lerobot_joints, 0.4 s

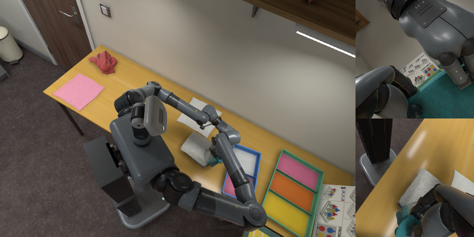R joints 67 70 -73 130 86 -77 -37, 441 -160 1037, 19 -49 -85, -31 79 -53, 5, tips 16 37 123, 25 58 125, 6 58 125, -13 54 120. L joints 43 38 -58 107 60 -25 -4, 551 -110 1039, 19 -49 -85, -31 79 -53, 5, tips 18 -40 122, 25 -63 126, 6 -62 125, -13 -56 121. Torso joints 764. Base. Camera -67 -304 2115, 34 38 -86, 85 -51 11
{"right_j1.pos": 67.3, "right_j2.pos": 69.6, "right_j3.pos": -72.8, "right_j4.pos": 130.1, "right_j5.pos": 86.4, "right_j6.pos": -77.1, "right_j7.pos": -36.8, "right_grip.pos": 6, "right_thumb_x.pos": 16.0, "right_thumb_y.pos": 36.6, "right_thumb_z.pos": 123.2, "right_index_x.pos": 24.5, "right_index_y.pos": 58.5, "right_index_z.pos": 125.0, "right_middle_x.pos": 5.6, "right_middle_y.pos": 58.3, "right_middle_z.pos": 124.9, "right_ring_x.pos": -13.2, "right_ring_y.pos": 54.4, "right_ring_z.pos": 120.4, "left_j1.pos": 42.7, "left_j2.pos": 37.9, "left_j3.pos": -57.9, "left_j4.pos": 106.6, "left_j5.pos": 59.8, "left_j6.pos": -24.8, "left_j7.pos": -4.2, "left_grip.pos": 5, "left_thumb_x.pos": 18.0, "left_thumb_y.pos": -40.4, "left_thumb_z.pos": 121.6, "left_index_x.pos": 24.9, "left_index_y.pos": -62.7, "left_index_z.pos": 125.6, "left_middle_x.pos": 5.6, "left_middle_y.pos": -61.5, "left_middle_z.pos": 125.0, "left_ring_x.pos": -13.3, "left_ring_y.pos": -55.7, "left_ring_z.pos": 121.3, "t1.pos": 763.7, "forward.pos": 0.0, "left.pos": 0.0, "turn_left.pos": 0.0}

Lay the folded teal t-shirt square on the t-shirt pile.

{"right_j1.pos": 66.4, "right_j2.pos": 68.7, "right_j3.pos": -73.7, "right_j4.pos": 129.9, "right_j5.pos": 84.6, "right_j6.pos": -76.5, "right_j7.pos": -36.2, "right_grip.pos": 0, "right_thumb_x.pos": 22.0, "right_thumb_y.pos": 73.8, "right_thumb_z.pos": 104.0, "right_index_x.pos": 22.6, "right_index_y.pos": 36.3, "right_index_z.pos": 114.7, "right_middle_x.pos": 5.6, "right_middle_y.pos": 45.8, "right_middle_z.pos": 119.6, "right_ring_x.pos": -12.5, "right_ring_y.pos": 51.0, "right_ring_z.pos": 118.9, "left_j1.pos": 42.0, "left_j2.pos": 38.0, "left_j3.pos": -58.7, "left_j4.pos": 105.8, "left_j5.pos": 60.3, "left_j6.pos": -23.4, "left_j7.pos": -5.6, "left_grip.pos": 0, "left_thumb_x.pos": 22.0, "left_thumb_y.pos": -71.4, "left_thumb_z.pos": 104.8, "left_index_x.pos": 22.9, "left_index_y.pos": -38.2, "left_index_z.pos": 115.2, "left_middle_x.pos": 5.6, "left_middle_y.pos": -48.4, "left_middle_z.pos": 118.8, "left_ring_x.pos": -13.3, "left_ring_y.pos": -53.9, "left_ring_z.pos": 121.0, "t1.pos": 763.7, "forward.pos": 0.0, "left.pos": 0.0, "turn_left.pos": 0.0}
